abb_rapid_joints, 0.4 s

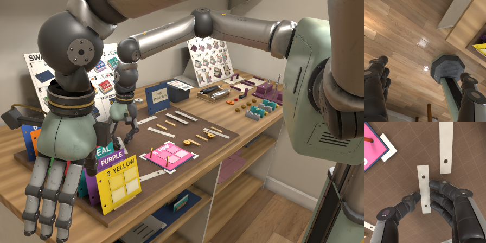R joints 91 25 -111 78 -70 5 111, 595 -172 41, 0 0 -100, 84 54 0, 15, tips 0 -17 145, 23 15 147, 0 16 147, -23 16 146. L joints -25 141 13 107 -54 36 -134, 494 404 269, 0 0 -100, 0 -100 0, 126, tips 0 76 145, 23 -74 147, 0 -74 147, -23 -74 147. Torso joints 732. Base. Camera 307 786 610, 9 -90 -43, -98 -16 14
T_ROB_R: MoveAbsJ [91.4,25.2,-110.8,78.1,-70.4,5.3,110.9], vmax, fine, tool0;
T_ROB_R: g_MoveTo 15.2;
T_ROB_R: Set_thumb [0.0,-17.2,145.0];
T_ROB_R: Set_index [23.0,15.2,146.9];
T_ROB_R: Set_middle [0.0,15.7,146.6];
T_ROB_R: Set_ring [-23.0,15.6,146.4];
T_ROB_L: MoveAbsJ [-24.6,140.5,12.6,107.1,-53.9,36.0,-133.6], vmax, fine, tool0;
T_ROB_L: g_MoveTo 126.1;
T_ROB_L: Set_thumb [0.0,75.7,144.9];
T_ROB_L: Set_index [23.0,-74.1,146.5];
T_ROB_L: Set_middle [0.0,-74.1,146.5];
T_ROB_L: Set_ring [-23.0,-74.1,146.5];
Set_torso [731.8];
Set_base [0.0,0.0,0.0];

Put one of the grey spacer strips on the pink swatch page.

T_ROB_R: MoveAbsJ [90.6,25.1,-111.0,77.2,-69.5,4.8,110.8], vmax, fine, tool0;
T_ROB_R: g_MoveTo 10.4;
T_ROB_R: Set_thumb [0.0,-13.8,145.0];
T_ROB_R: Set_index [23.0,10.7,146.9];
T_ROB_R: Set_middle [0.0,12.2,146.6];
T_ROB_R: Set_ring [-23.0,12.6,146.4];
T_ROB_L: MoveAbsJ [-24.8,140.6,12.6,107.0,-53.9,36.0,-133.6], vmax, fine, tool0;
